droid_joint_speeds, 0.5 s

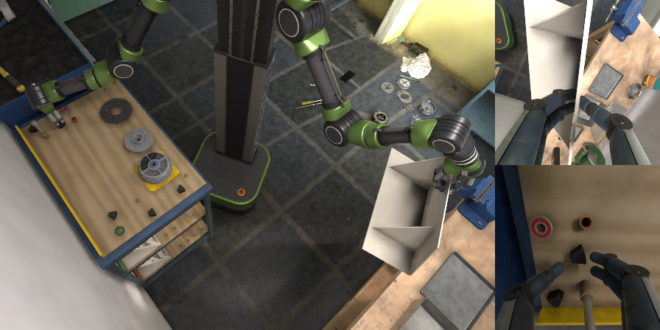R joints 52 27 54 -39 -65 -106, 379 -706 916, 0 0 -100, 41 91 0, 36, tips 0 -27 145, 12 27 147, -12 26 146. L joints 60 41 103 -20 -93 -165, 341 781 1345, 2 23 -97, 7 97 23, 0, tips 0 6 145, 12 -7 146, -12 -8 146. Torso joints 810. Base. Camera 904 297 2176, -44 -9 -89, -33 94 7

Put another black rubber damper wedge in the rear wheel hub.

[0.00, 0.04, -0.22, -0.06, 0.16, 0.13, 0.71, 0.000, 0.000, 0.000, 0.000, 0.000, 0.000, 0.000, 0.000, 0.000, 0.00, 0.00, 0.00, 0.00, 0.00, 0.00, 1.00, 0.000, 0.000, 0.000, 0.000, 0.000, 0.000, 0.000, 0.000, 0.000, 0.000, 0.000, 0.000, 0.000]
